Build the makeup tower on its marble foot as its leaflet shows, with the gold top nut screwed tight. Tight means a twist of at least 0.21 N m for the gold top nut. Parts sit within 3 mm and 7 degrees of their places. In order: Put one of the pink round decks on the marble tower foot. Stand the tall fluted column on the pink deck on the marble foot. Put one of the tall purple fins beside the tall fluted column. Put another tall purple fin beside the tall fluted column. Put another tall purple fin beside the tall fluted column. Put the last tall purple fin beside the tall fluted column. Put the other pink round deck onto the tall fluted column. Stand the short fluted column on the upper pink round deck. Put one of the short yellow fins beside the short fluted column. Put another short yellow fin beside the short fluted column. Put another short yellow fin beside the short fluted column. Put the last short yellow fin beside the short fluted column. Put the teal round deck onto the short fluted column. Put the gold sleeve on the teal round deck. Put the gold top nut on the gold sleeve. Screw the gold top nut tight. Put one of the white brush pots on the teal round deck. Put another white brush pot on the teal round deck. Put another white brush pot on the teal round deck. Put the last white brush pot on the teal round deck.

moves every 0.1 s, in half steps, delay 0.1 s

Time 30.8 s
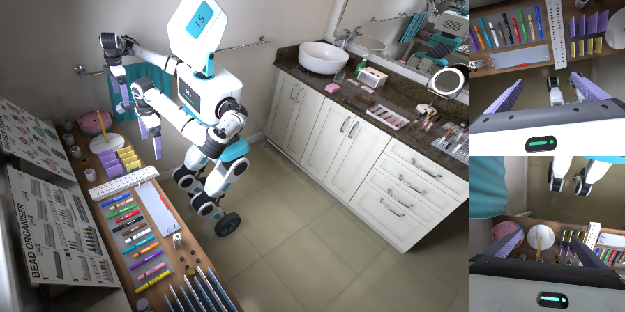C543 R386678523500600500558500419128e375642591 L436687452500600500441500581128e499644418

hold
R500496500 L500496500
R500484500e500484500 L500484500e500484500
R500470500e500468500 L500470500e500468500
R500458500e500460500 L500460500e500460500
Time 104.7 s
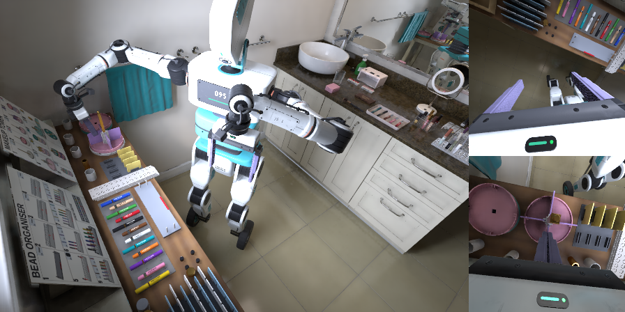C543 R353720505516598513563500423002e385634554 L514656399500600500408500539128e585614402

R500510500
R500510500
R500512500
R500508500
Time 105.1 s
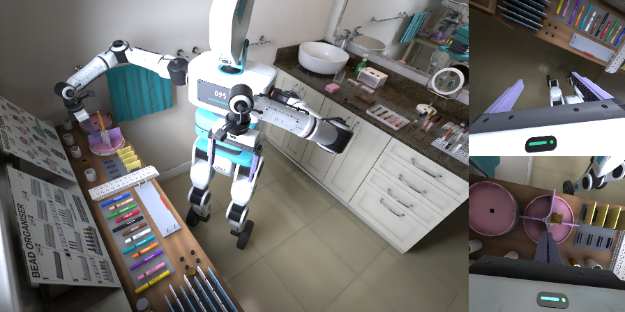C543 R353722505516598513563500423002e385634553 L514656399500600500408500539128e585614402

hold
hold
R500500500500500500518
hold
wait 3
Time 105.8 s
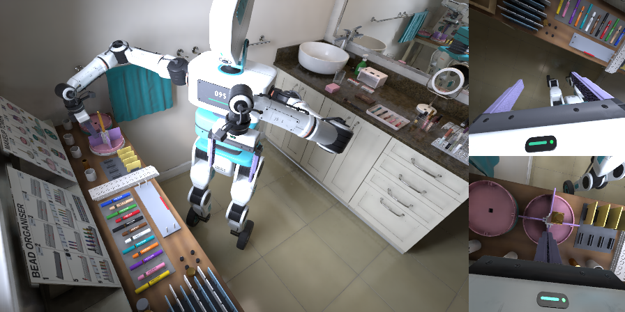C543 R353723505516598513563500423002e385634553 L514656399500600500408500539128e585614402

hold
R500496500
R500482500
R496464499499502502500
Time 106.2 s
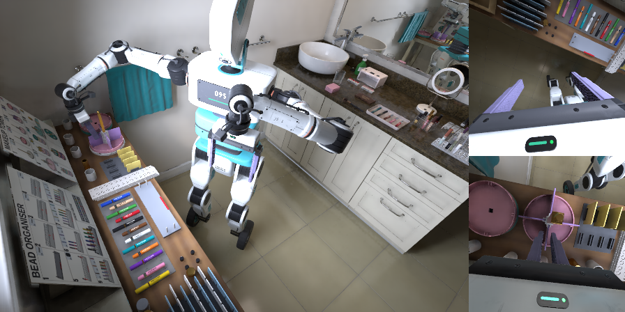C543 R353723505516598513563500423020e385634553 L514656399500600500408500539128e585614402

R483446502497512503500e506498515
R466448513495526506500e509500520
R443478541493544512500e516496534
R433514569492558516500e524492543
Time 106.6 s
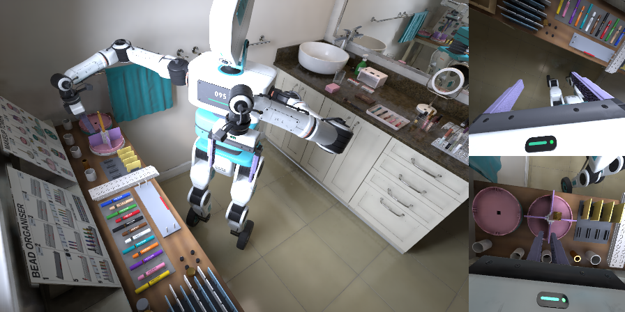C543 R347712507514599508551500414020e387633558 L514656398500600500408500539128e585614402

R440542588495562519500
R456556585496556517500
R472554562497538513500
R484544539500520510500
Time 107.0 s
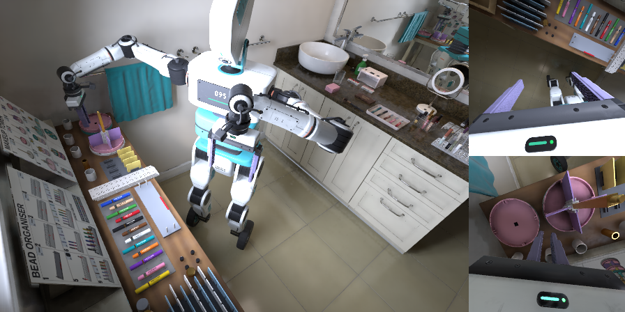C543 R336720523504600501514500401020e392632565 L514656399500600500408500539128e585614402

R493532515501508506500
R499520502500502500500
R501512498
R500508500
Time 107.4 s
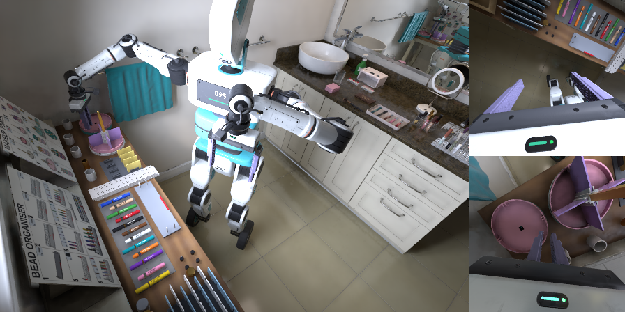C543 R334728528500600500504500400020e392631566 L514656399500600500408500539128e585614402

hold
hold
R500508500
R499520502
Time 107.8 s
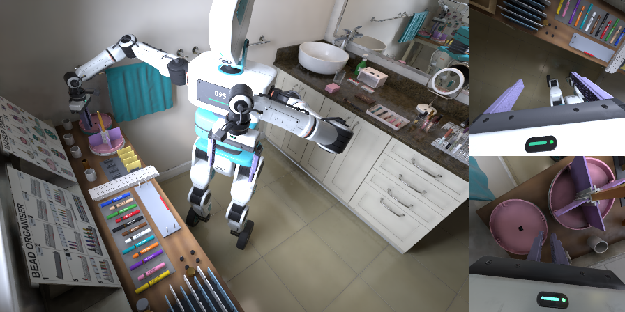C543 R334729528500600500504500400020e392632565 L514656399500600500408500539128e585614402

R499526502
R500524500
R500518500
R502512501
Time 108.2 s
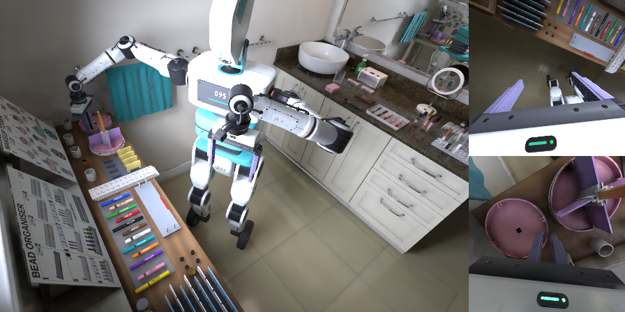C543 R334734528501600500504500400020e390632563 L514656399500600500408500539128e585614402

hold
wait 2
R500500500500500500480
hold
hold
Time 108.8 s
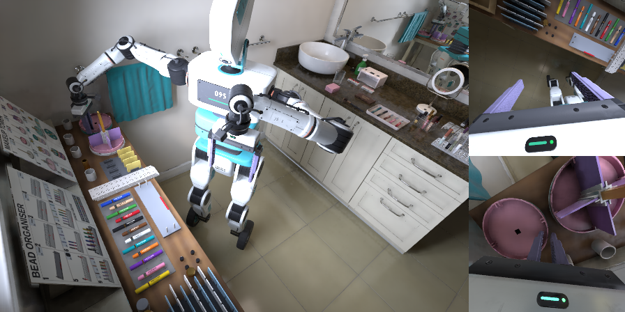C543 R334735528500600500504500400020e390632563 L514656399500600500408500539128e585614401

hold
hold
hold
R500492500
R500476500
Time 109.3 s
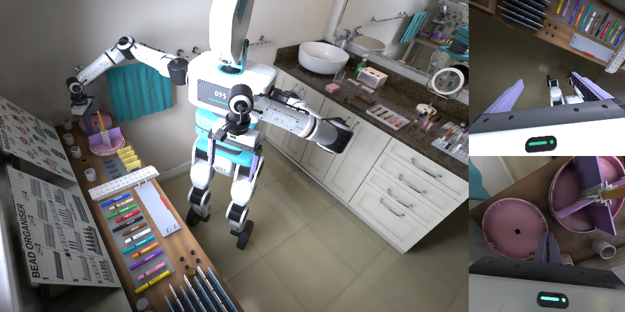C543 R334735528500600500504500400003e390632563 L514656399500600500408500539128e585614402

R500450500
R503422497e517494524
R506400492e521494528
R509386486e519494524
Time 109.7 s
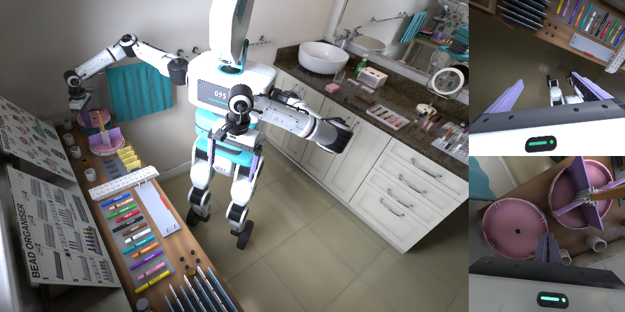C543 R334725528500600500504500400003e393631567 L514656399500600500408500539128e585614402

R514380480
R521382471
R533392457501498498500
R543402442
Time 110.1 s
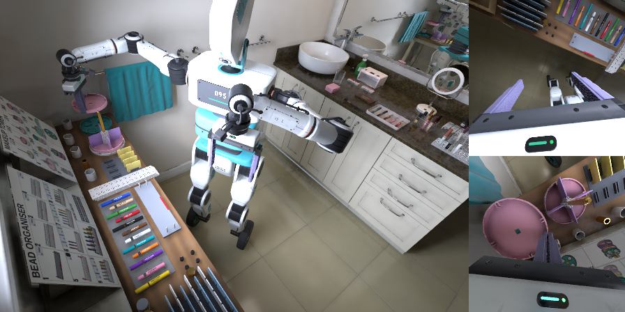C543 R338696522500600500504500400003e396629570 L514656399500600500408500539128e585614401

R555420426
R565444411e476512470
R569470407e474514466
R568494408e474512463
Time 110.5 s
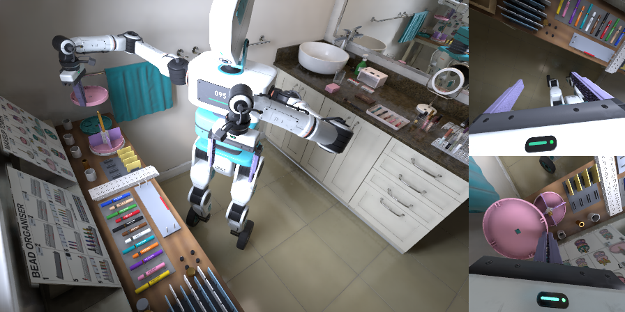C543 R349681508500600500505500400003e393630567 L514656399500600500408500539128e585614402

R557514425
R537528452
R519530477
R508522491
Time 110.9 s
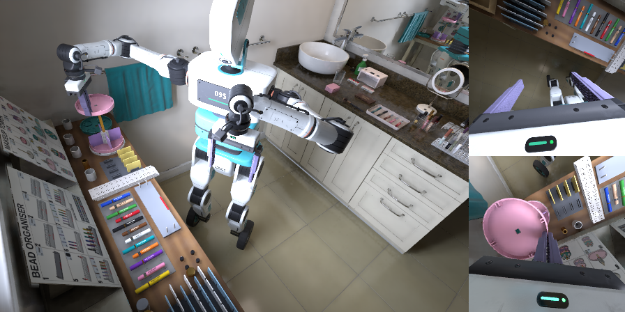C543 R361683492500600501505501400003e388631560 L514656398500600500408500539128e585614402

R501514498
R500508500
R500504500
hold
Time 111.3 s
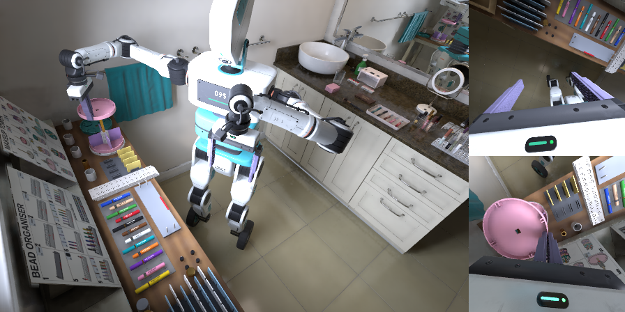C543 R362686491500600500505500400003e388631560 L514656399500600500408500539128e585614402

hold
hold
R502506501
R502514501
R502520501
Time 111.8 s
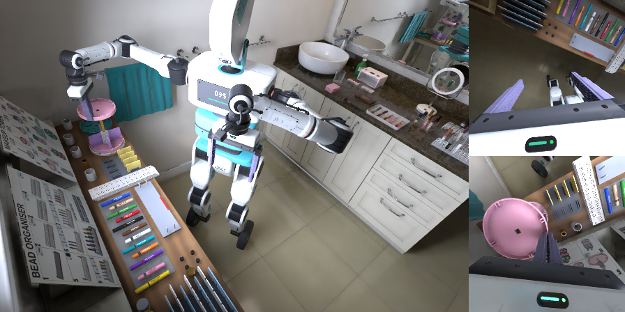C543 R362687491500600500505500400003e389631560 L514656399500600500408500539128e585614402

R500526500
R500538500
R500550500
R500568500
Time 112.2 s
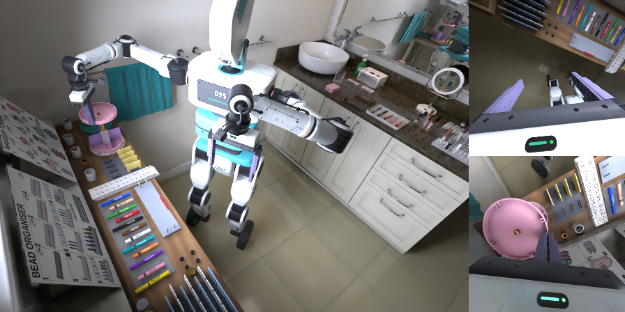C543 R362694491501600500505500400003e389631561 L514656399500600500408500539128e585614402

R500580500
R500576500
R500562500
R500542500
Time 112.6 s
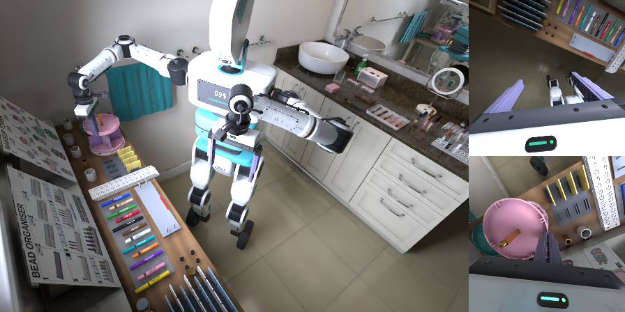C543 R362710491501600500505500400003e388631560 L514656399500600500408500539128e585614402

R502526501
R500514500
R500508500
hold
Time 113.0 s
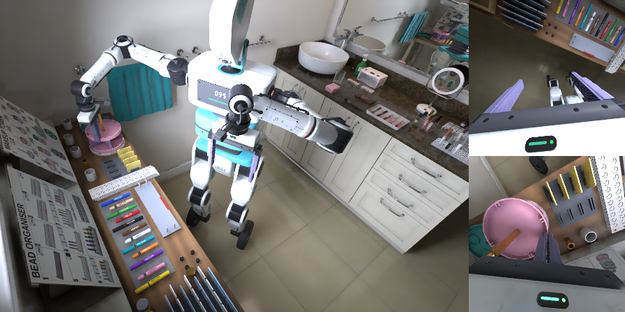C543 R362717491500600500505500400003e388631559 L514656399500600500408500539128e585614402

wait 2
R500500500500500500540
R500500500500500500540
R500500500500500500540
R500500500500500500540
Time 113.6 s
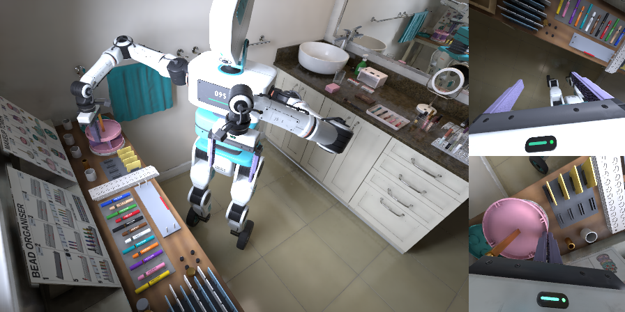C543 R362717491500600500505500400007e388631559 L514656399500600500408500539128e585614402

R500500500500500500521
hold
R500494500
R500480500
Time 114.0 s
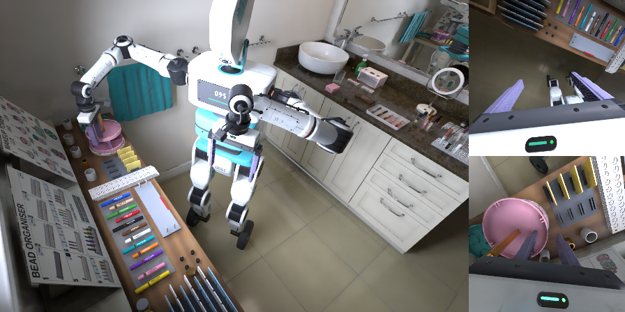C543 R362717491500600500505500400050e388631559 L514656399500600500408500539128e585614401

R500458500500504500500
R500434500500514500500
R500412500500526500500e505502509
R500396500500536500500e502508504
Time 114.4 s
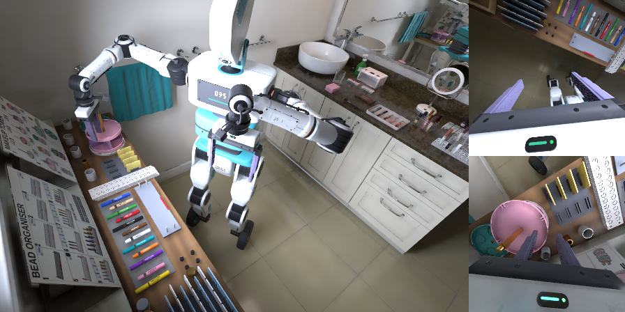C543 R362706491500600500497500400050e389630561 L514656399500600500408500539128e585614401

R500394500500540500500
R500404500501536498500
R498426499501526498500
R500450500500516500500
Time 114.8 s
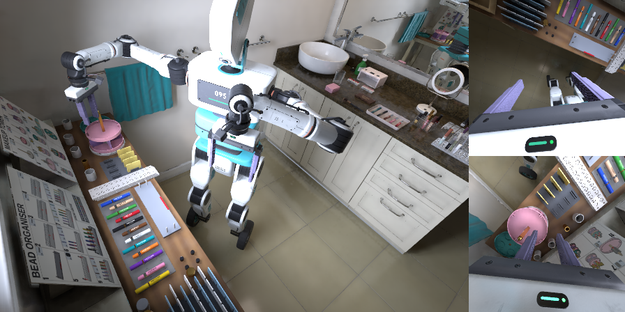C543 R362686491500600500473500404050e389631561 L514656399500600500408500539128e585614401

R500472500500510500500
R500492500
R498504499
R498506499
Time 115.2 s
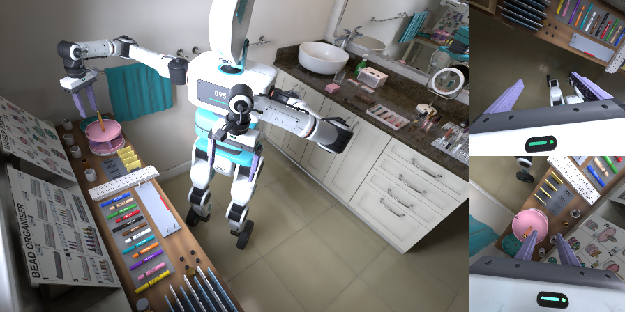C543 R362678491500600499464500407050e388631559 L514656399500600500408500539128e585614401

R500504500
hold
hold
R500500500500502500500
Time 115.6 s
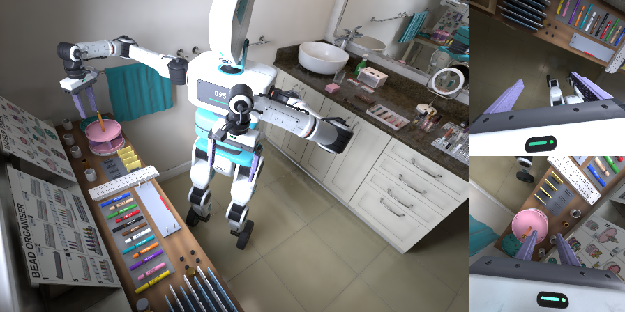C543 R362679491500600500465500406050e388631559 L514656399500600500408500539128e585614402

hold
hold
B501500502
B502500507
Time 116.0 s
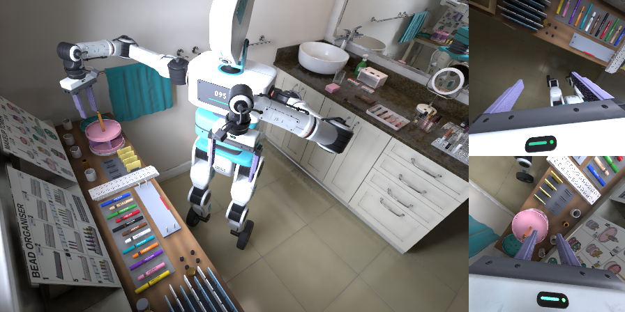C543 R362679491500600500464500407050e388631559 L514656399500600500408500539128e585614402

B504500514
B506500521
R501500498 L501500498 B509500528
B511500535
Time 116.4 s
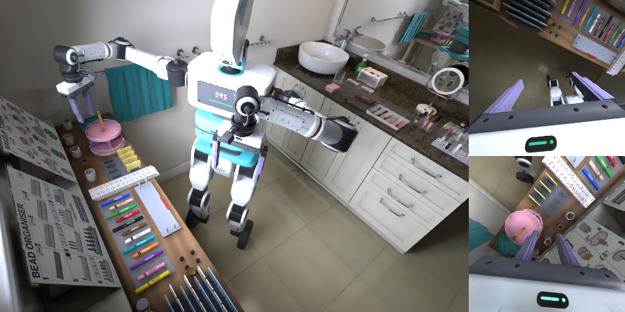C543 R362679479500600500470500405050e384631548 L520656396500600500406500533128e591614404

R500500497 B513501542
R500500497 B515501548
B517501554
B519501559
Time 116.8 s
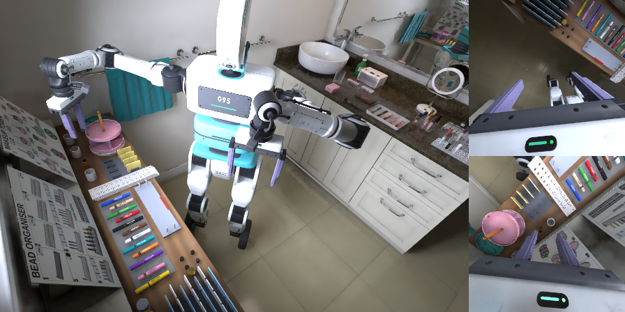C543 R366679450500600500484500401050e377631522 L535656392500600500402500519128e604614410

R501500498502498501500 L502500501 B520501564
B521501568
R501500498500500500500 B522502572
B523502575
